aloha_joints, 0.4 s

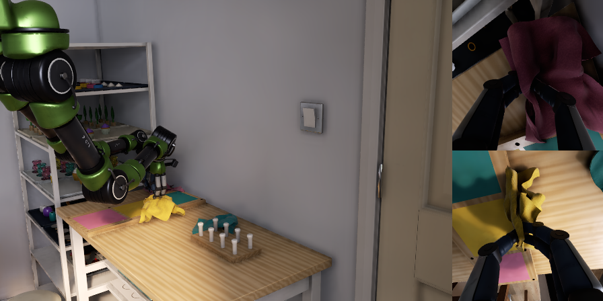R joints -31 26 83 32 -85 128, 544 125 872, -1 -1 -100, -6 -100 1, 0, tips 0 -14 148, 12 -4 141, -12 -2 143. L joints 23 35 57 -153 68 -66, 684 448 800, 0 17 -98, 82 -57 -10, 0, tips 0 7 145, 12 -3 145, -12 -2 146. Torso joints 600. Base. Camera -204 -1303 1383, 59 78 -21, 80 -60 -3
[0.396, 0.610, 0.989, -2.675, 1.187, -1.149, 0.00, 0.000, 0.007, 0.145, 0.012, -0.003, 0.145, -0.012, -0.002, 0.146, -0.543, 0.459, 1.441, 0.559, -1.485, 2.242, 0.00, 0.000, -0.014, 0.148, 0.012, -0.004, 0.141, -0.012, -0.002, 0.143, 0.600, 0.000, 0.000, 0.000]

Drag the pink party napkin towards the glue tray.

[0.398, 0.613, 0.985, -2.676, 1.184, -1.151, 0.00, 0.000, -0.025, 0.123, 0.012, 0.021, 0.131, -0.012, 0.022, 0.131, -0.562, 0.450, 1.430, 0.546, -1.441, 2.266, 0.00, 0.000, 0.027, 0.121, 0.012, -0.020, 0.133, -0.012, -0.020, 0.132, 0.600, 0.000, 0.000, 0.000]
